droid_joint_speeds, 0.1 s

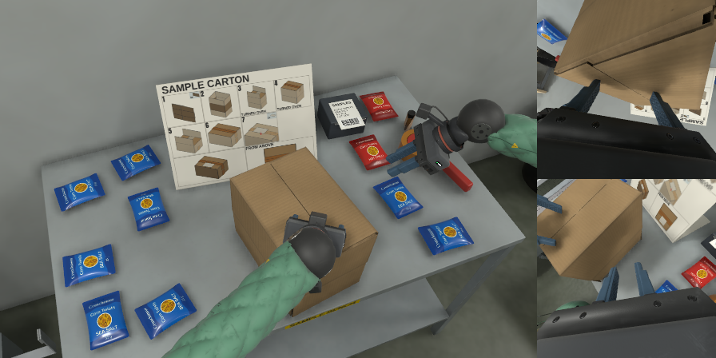R joints 78 46 -72 94 -85 59 -19, 908 -153 269, 30 60 -74, 88 -47 -2, 29. L joints 87 46 -89 112 60 -50 39, 840 71 248, 58 -43 -69, 60 80 0, 88. Torso joints 637. Base. Camera 396 384 1110, 55 -25 -80, -39 -92 2

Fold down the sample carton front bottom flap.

[0.00, 0.00, 0.00, 0.00, 0.00, 0.00, 0.00, 0.74, 0.00, 0.00, 0.00, 0.00, 0.00, 0.00, 0.00, 0.20, 0.000, 0.000, 0.000, 0.00]
